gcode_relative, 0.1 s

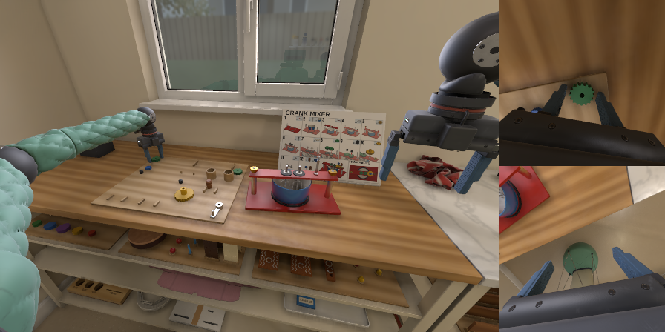R 556 -147 261, 0 0 -100, 0 -100 0, 110. L 801 809 22, 0 0 -100, 97 -26 0, 55. Base. Camera 146 37 460, 82 33 -48, 37 -93 0

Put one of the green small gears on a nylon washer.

T2 G91 G1 X0.0 Y0.0 Z0.0 A0.0 B0.0 C0.0 S39.0
